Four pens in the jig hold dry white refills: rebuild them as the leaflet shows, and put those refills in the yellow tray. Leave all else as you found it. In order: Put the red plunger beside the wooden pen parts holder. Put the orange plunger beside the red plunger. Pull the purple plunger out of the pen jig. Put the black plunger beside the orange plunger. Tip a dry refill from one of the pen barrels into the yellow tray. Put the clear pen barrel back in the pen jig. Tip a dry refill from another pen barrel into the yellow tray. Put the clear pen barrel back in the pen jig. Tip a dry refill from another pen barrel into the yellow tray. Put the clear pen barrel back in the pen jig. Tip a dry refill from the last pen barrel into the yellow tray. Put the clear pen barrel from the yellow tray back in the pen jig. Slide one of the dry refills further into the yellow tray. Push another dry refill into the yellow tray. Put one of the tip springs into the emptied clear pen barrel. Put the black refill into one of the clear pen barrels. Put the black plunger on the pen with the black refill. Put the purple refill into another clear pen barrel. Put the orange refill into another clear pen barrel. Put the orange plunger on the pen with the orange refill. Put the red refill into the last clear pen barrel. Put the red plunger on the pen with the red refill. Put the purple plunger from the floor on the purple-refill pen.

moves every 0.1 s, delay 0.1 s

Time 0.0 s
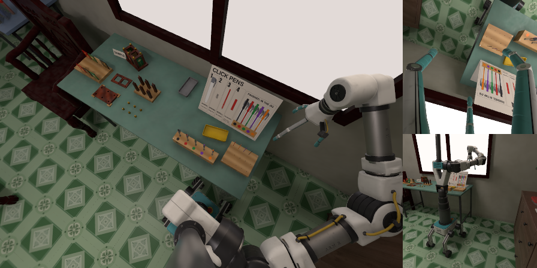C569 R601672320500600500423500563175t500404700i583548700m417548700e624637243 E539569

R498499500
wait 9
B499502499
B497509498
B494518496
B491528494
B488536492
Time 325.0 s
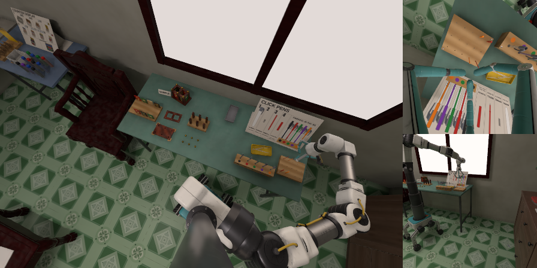C569 R658779320497600501408497540020t500483668i514508668m486508667e636680237 E539569

R498500500
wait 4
R498498499
hold
hold
hold
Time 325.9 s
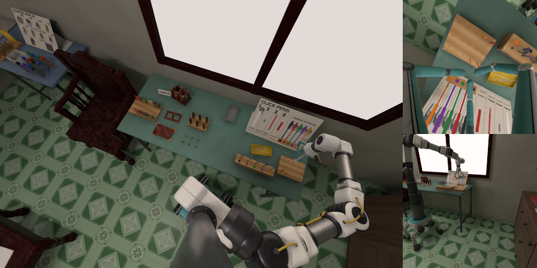C569 R658780320500600500407500538020t500483668i514508668m486508667e636681237 E539569

Rm499500500
Rt500491510i508504510m492504510
Rt500466527i528516527m472516527
Rt500439530i552530530m448530531
Rt500441518i556533518m444533518
Ri536521504m464521504
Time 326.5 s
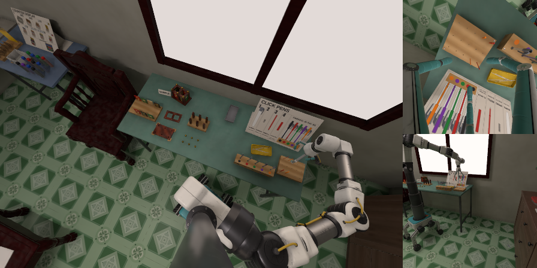C569 R658780320500600500407500538123t500431700i558533700m442533700e636681237 E539569

Rt500483498i516509498m485509498
Ri504502499m496502499
Rt500496499
Rt500504500i497499500m503498500
Rt500510500i492496500m508495500
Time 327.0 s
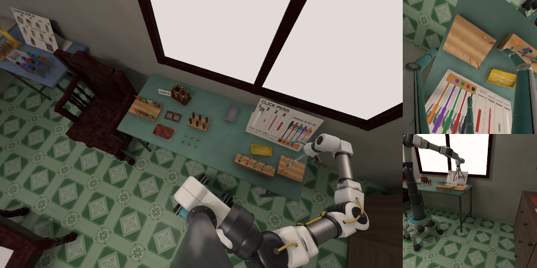C569 R658780320500600500407500538175t500404699i584548699m417548699e636681237 E539569

Rt500512500i490494500m510494500
Rt500512500i490494500m510494500
Rt500513500i490494500m510494500
Rt500512500i490494500m510494500
Rt500512500i490494500m510494500
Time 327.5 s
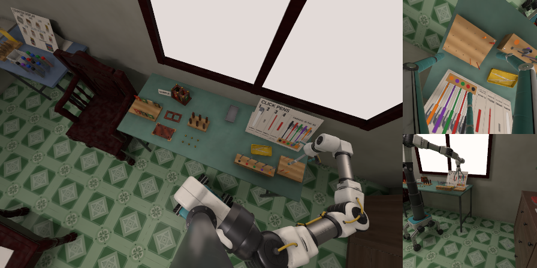C569 R658780320500600500407500538140t500425699i567539700m433538700e636681237 E539569

Rt500512500i490494500m510494500
Rt500512500i490494500m510494500
R498499499t500512500i490494500m510494500
R498504500t500512500i490494500m510494500
R499509500t500512500i490494500m510494500
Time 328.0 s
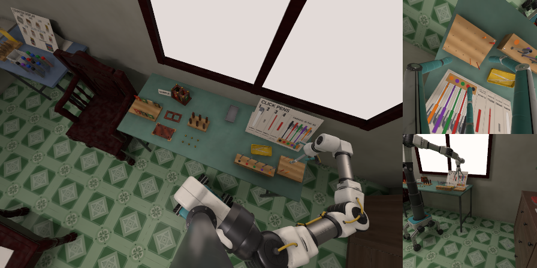C569 R658780320500600500407500538101t500445699i550529700m450529700e636681237 E539569

R499512500t500512500i490494500m511494500
R499511500t500512500i490494500m511494500
R498507501t500512500i490494500m511494500
R498504500500500500500t500512500i489494500m511494500
Rt500512500i489494500m511494500
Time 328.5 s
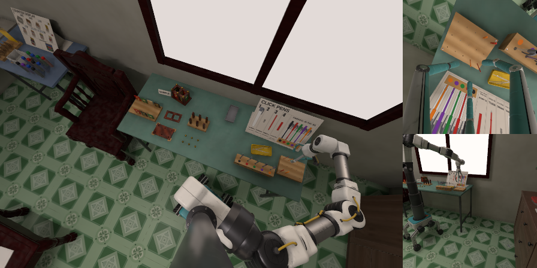C569 R658785320500600500407500538062t500466699i534520700m467519700e635683238 E539569

Rt500512500i489494500m511494500
Rt500512500i489494500m511494500
Rt500505500i489494500m510494500
Rt500504500i495497500m505497500
Rt500501500m501500500
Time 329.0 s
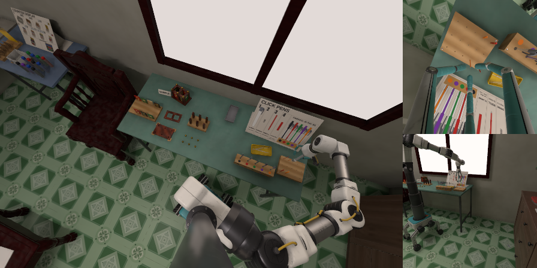C569 R658785320500600500407500538025t500482699i517510700m484509700e634683239 E539569

R498502499t500505499i497498499m503498499
R498509498t500504500i495497500m504497500
R497515497t500504500
R498516498i496498500m503498500
R498512499t500503499i496498498m504498498
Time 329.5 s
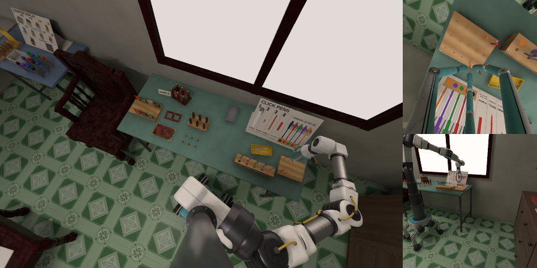C569 R658789319500600500407500538013t500488699i512507700m488506700e634684239 E539569

R498506500t500501500i499499500m502500500
R498502500t500502499i497498499m503499499
Rt500501500
Rt500503501i498499501m502499501
Ri498499501m502499501
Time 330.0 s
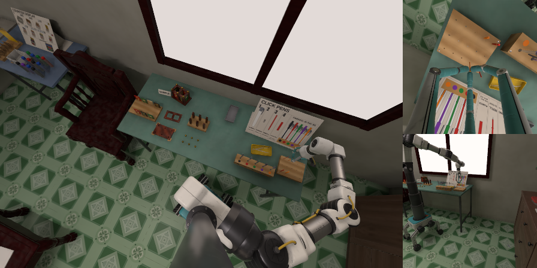C569 R658792319500600500407500538006t500490698i508504698m492505698e633686239 E539569

Rt500504501i497499501m502498501
Rt500505500i496498500m504497500
Ri496497500m504497500
Rt500504498i496497498m504497498
Rt500503498i495497497
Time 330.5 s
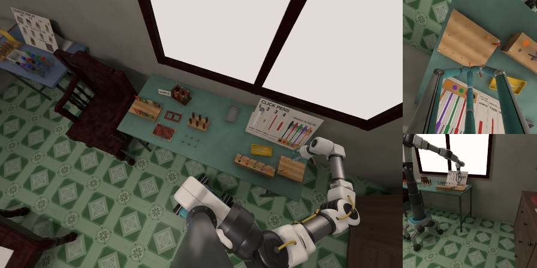C569 R658792319500600500407500538000t500494700i506503701m494504700e633686239 E539569

hold
Ri496498498m504498498
hold
R498498499
R498491499
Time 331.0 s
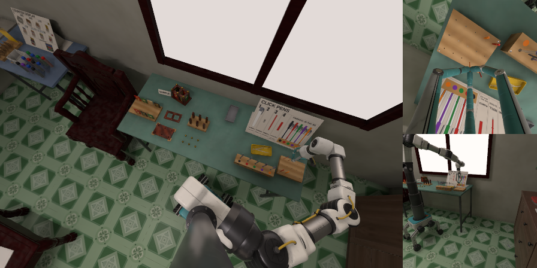C569 R658792319500600500407500538000t500494699i505503699m494504699e633686239 E539569

R499481499
R499469500
R498460500
R497450499
R494442498
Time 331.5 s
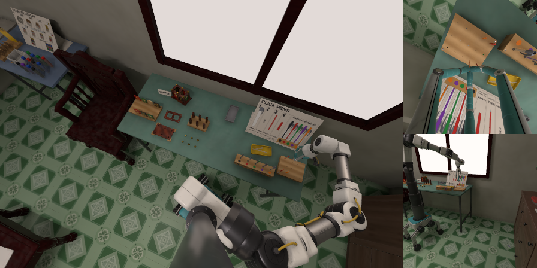C569 R658782319500600500407500538000t500494699i505503699m494504699e635682237 E539569

R487438494
R478440491
R466448485
R457458481
R448471477
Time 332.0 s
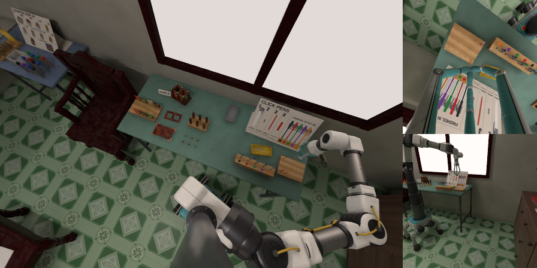C569 R650758316501600501407500538000t500494699i505503699m494504699e639672229 E539569

R443483474
R443492474
R446496475
R455498480
R466499485
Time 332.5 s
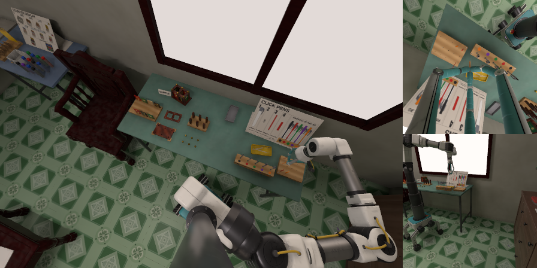C569 R628752306501600501407501538000t500494699i505503699m494504699e641669219 E539569

R480500492
R490501496
hold
hold
hold
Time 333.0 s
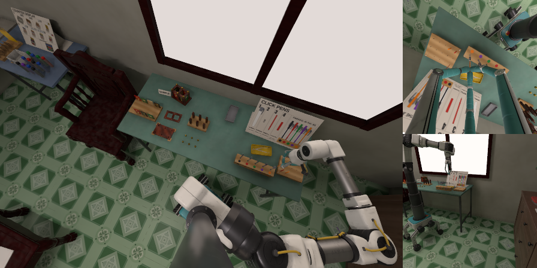C569 R621753302500600500407500538000t500494699i505503699m494504699e641670217 E539569

R498506500
R498512500
R498515500
R498514500
R498513500
R498514500
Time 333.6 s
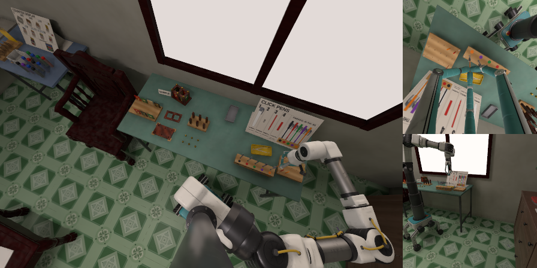C569 R621757303500600500407500538000t500494699i505503699m494504699e641672217 E539569

R499516500
R499519500
R499520500
R498518500
R498512500
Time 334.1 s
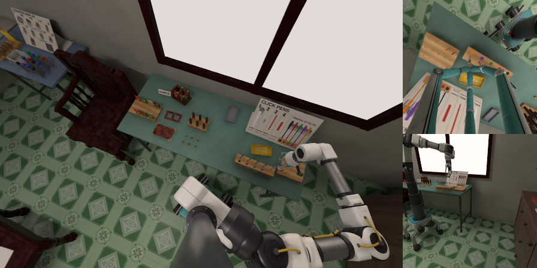C569 R621765303500600500407500538000t500494699i505503699m494504699e640675218 E539569

hold
hold
hold
R498509500
R499518500
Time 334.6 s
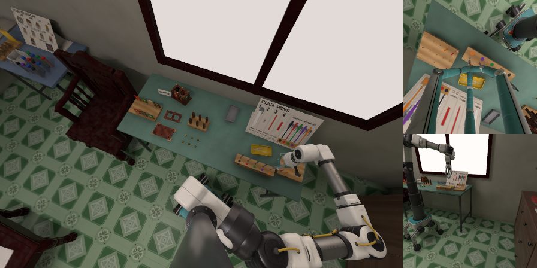C569 R621768303500600500407500538000t500494699i505503699m494504699e640677218 E539569

R498527500e498508502
R499528500
R499526500
R499522500t500502500i497499499m504498499
R499514500t500501500i499500500m501499500
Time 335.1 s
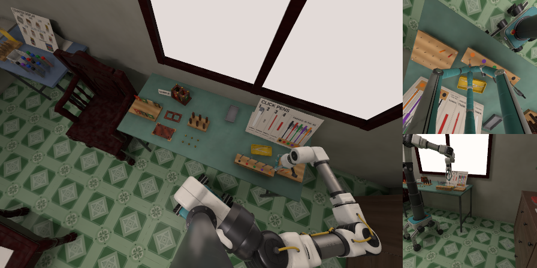C569 R621778303500600500407500538000t500494699i505503699m494504699e639680220 E539569

Rt500499500i501500500m499500500
Ri501500500m499501500
Rt500498500i502501500m498501500
Rt500497500i502501500m498501500
Rt500494500i505503500m496502500
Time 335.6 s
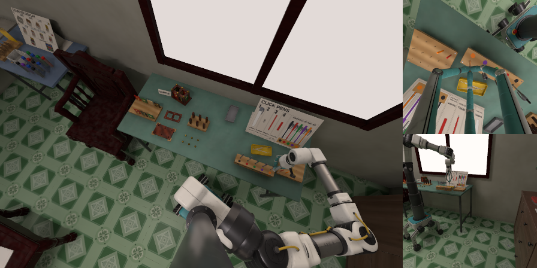C569 R621782303500600500407500538003t500493700i507504700m492505700e638682220 E539569

hold
hold
hold
hold
hold
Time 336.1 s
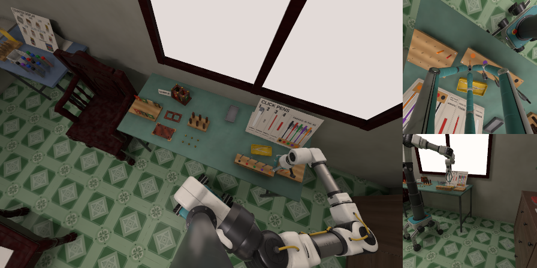C569 R621782303500600500407500538014t500487700i512507700m489507700e638682220 E539569

R499489500t500497500i503501500m497501500
R503481499
R517475497i502501500m498501500
R532478494
R546486492
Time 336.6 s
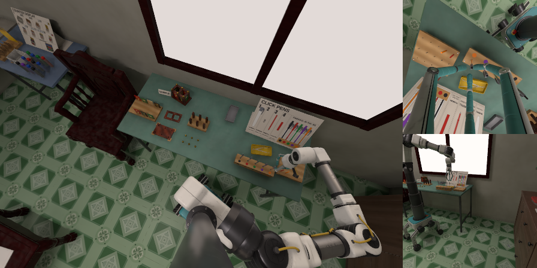C569 R625777302500600500407500538020t500484700i514508700m486508700e639679219 E539569

R552495490
R551510491
R546523492
R533536494
R521540496
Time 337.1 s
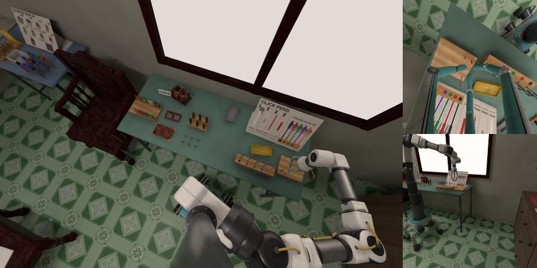C569 R646779299499600500407499538020t500484700i514508700m486508700e639678215 E539569

R509536498
R503527499
R499516500
R498508500
hold
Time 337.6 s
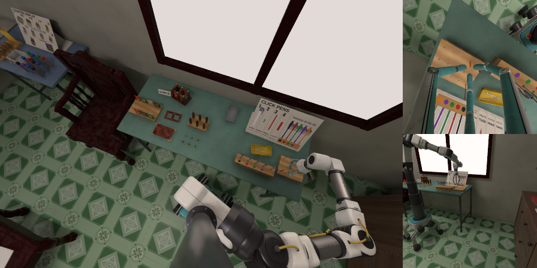C569 R649792298500600500407500538020t500484700i514508700m486508700e637684217 E539569

hold
hold
R498506499t500503500i497499500m502499500
R497513499t500505498i494497498m506497498
R496517499t500502500i498499500m502499500
R497514500
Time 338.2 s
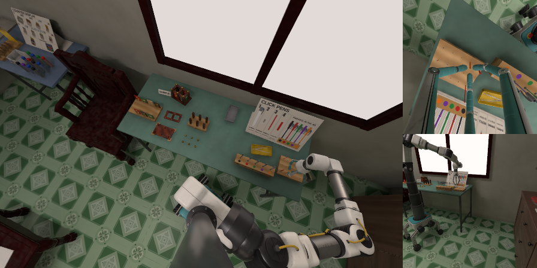C569 R649794298500600500407500538017t500486700i513507700m487507700e637685218 E539569

R498509500
hold
hold
Rt500503500i497498500m503498500
Rt500506500i496497500m505497500
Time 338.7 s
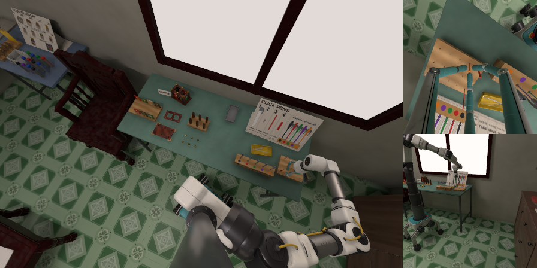C569 R649799298500600500407500538014t500486700i511507700m489506700e636687219 E539569

Rt500506500i495497500m505497500
Rt500506500i495497500m505497500
Rt500501499i499499499m502499499
Rt500505498i494496497m507496497
Rt500509496i489493494m512493494
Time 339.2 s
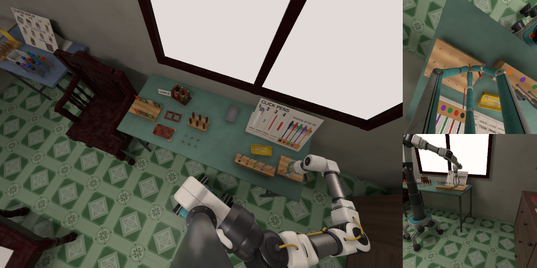C569 R649799298500600500407500538003t500492700i508504700m493504700e636687219 E539569

Rt500510496i487493494m513493494
Rm512493495
hold
Ri488493495
R498493499
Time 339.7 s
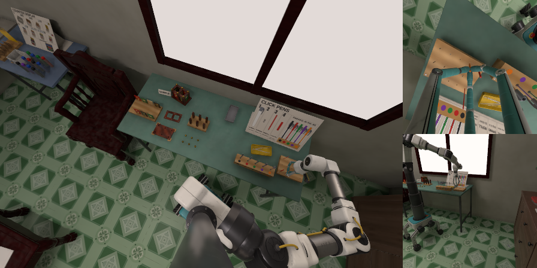C569 R649799298500600500407500538001t500494699i507504699m494503699e636687219 E539569

R498484499e503491496
R499470500e506483494
R499457500e507479491
R497446500
R494440500
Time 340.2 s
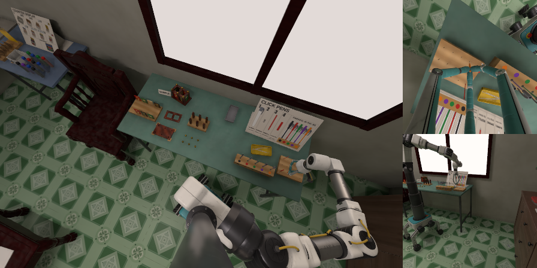C569 R649789298500600500407500538001t500494699i507504699m494503699e638683217 E539569

R488438501
R481439503
R470447506
R457461507
R448477509
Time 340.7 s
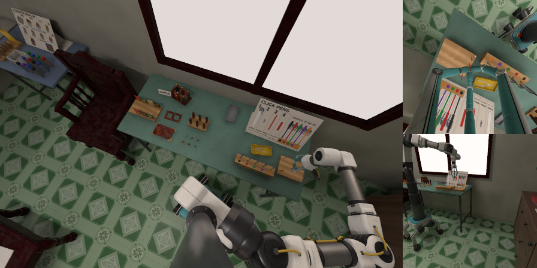C569 R642765299500600500407500538001t500494699i507504699m494503699e640673212 E539569

R444490510
R451500509
R464507505
R478509503t500508497i488492495m513494495
R489507501
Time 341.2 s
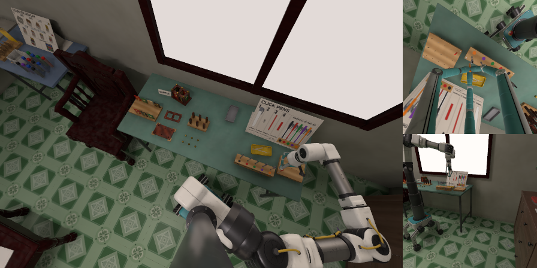C569 R623763302500600500407500538001t500494699i507504699m494503699e640674217 E539569

hold
hold
hold
hold
R498505500i486494494m511494495
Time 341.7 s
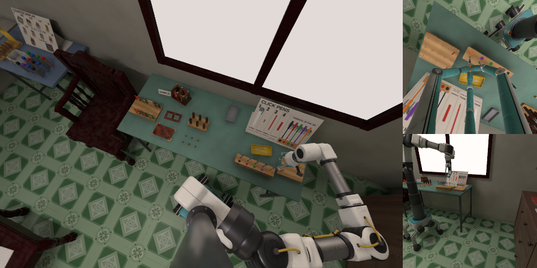C569 R621764303500600500407500538001t500494699i508503699m495503699e640675218 E539569

R497510500e500501501
R496514500
R497512501
R498509501
R498506500
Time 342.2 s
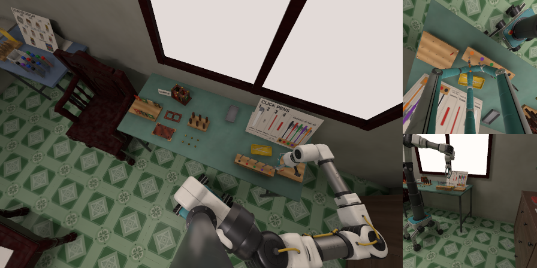C569 R621769303500600500407500538001t500494699i507504699m495503699e640676218 E539569

hold
hold
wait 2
R499500500
R500501500
R500502500
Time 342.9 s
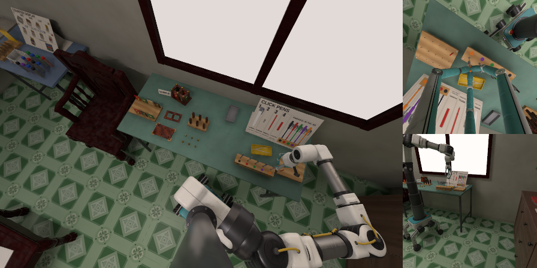C569 R621770303500600500407500538001t500494699i507504699m495503699e640676219 E539569

R499502500
R499503500
R499504500
hold
hold
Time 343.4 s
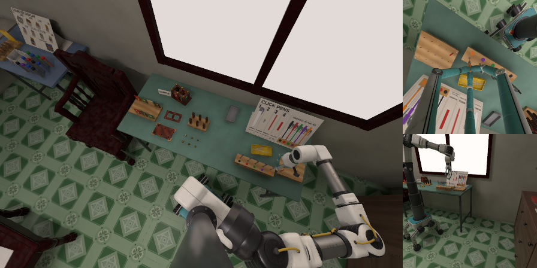C569 R621772303500600500407500538001t500494699i507504699m495503699e639677219 E539569

hold
R498499500
Rt501507498i485494494
hold
R499501499
R500504499
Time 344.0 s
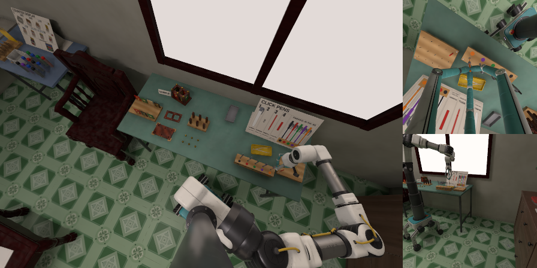C569 R621772303500600500407500538001t500494699i507504699m495503699e639677219 E539569

R501509499
R501512500
R500514500
R499515501
R499514501
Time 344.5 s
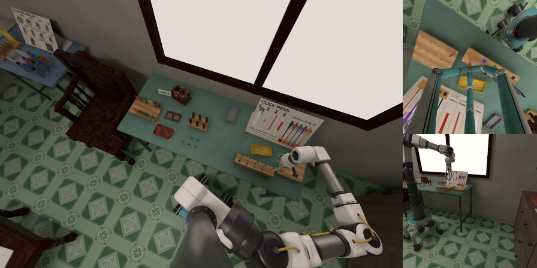C569 R622776303500600500407500538001t500494699i507504699m495503699e639679219 E539569

R498513501
R498511500
R498509500
R499505500
R499502500
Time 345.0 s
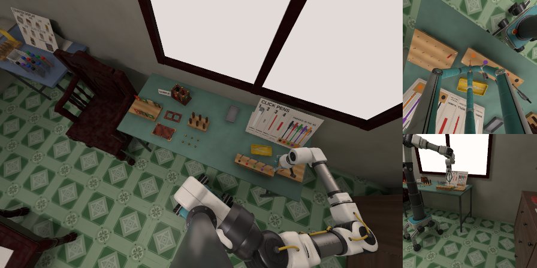C569 R622782303500600500407500538001t500494699i507504699m495503699e638682220 E539569

R499499499
R499496499
R499491499
R499487500
R498485500
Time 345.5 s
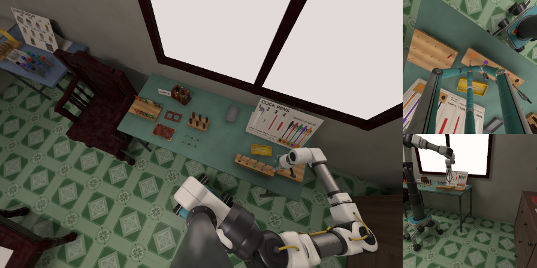C569 R622782303500600500407500538001t500493699i507504699m495503699e638682220 E539569

R498488500
hold
hold
Rt501507497i488492494m511496496
hold
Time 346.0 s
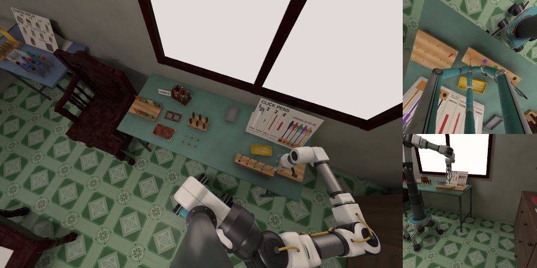C569 R622778303500600500407500538000t500494699i506505699m494502699e639680220 E539569

hold
hold
R498504500
R498509500
R498512500t501508497i488491494m511497496
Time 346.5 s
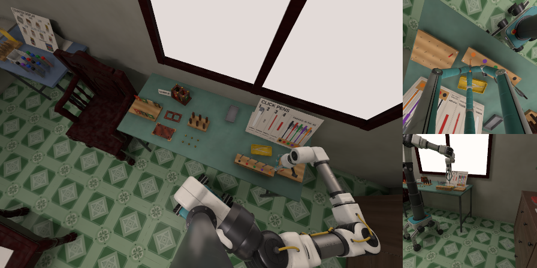C569 R622778303500600500407500538001t500494699i506505699m494502699e639680220 E539569

R498510500t501506498i491493496m508498497
R498506500t500502499i497498499m503499499
Rt500499500i500501500m499500500
Rt500499500i501501500
Rt500498500i501501500m498501500
